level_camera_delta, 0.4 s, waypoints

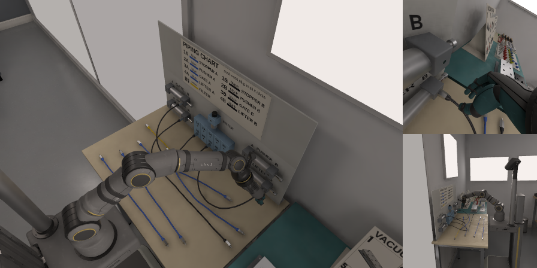R 211 937 510, 13 94 30, 60 16 -78, 20, tips 13 23 104, 18 55 105, 3 56 105. Base. Camera 1058, 0 75 66, 100 -1 0

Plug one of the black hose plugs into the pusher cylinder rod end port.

R464491455497558513499t500500500i499501500m501500500 B500500500
